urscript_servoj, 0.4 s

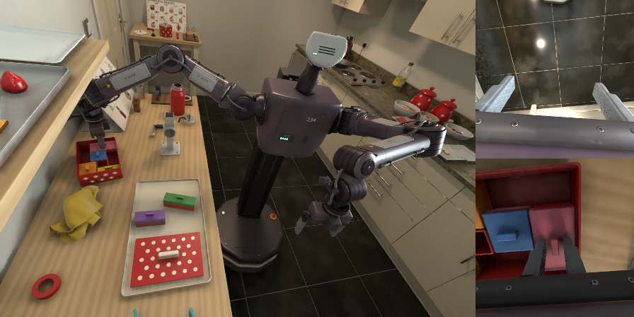R joints 18 118 -82 63 -42 49 -55, 87 -795 57, -1 0 -100, -90 -44 1, 23. L joints 115 14 -104 88 -84 24 162, 487 27 144, 0 0 -100, 0 100 0, 110. Torso joints 701. Base. Camera 855 -338 739, -74 13 -66, 2 99 17
servoj([0.3190, 2.0680, -1.4227, 1.1023, -0.7252, 0.8531, -0.9628]) # right
rq_move(201) # right
servoj([2.0073, 0.2525, -1.8095, 1.5434, -1.4591, 0.4244, 2.8350]) # left
rq_move(0) # left
set_torso([0.701])
set_base([0.000, 0.000, 0.0000])

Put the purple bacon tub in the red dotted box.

servoj([0.2933, 2.1301, -1.3849, 1.1314, -0.7490, 0.8845, -0.9692]) # right
rq_move(194) # right
servoj([2.0074, 0.2541, -1.8094, 1.5448, -1.4590, 0.4241, 2.8349]) # left
set_base([0.000, 0.000, 0.0002])
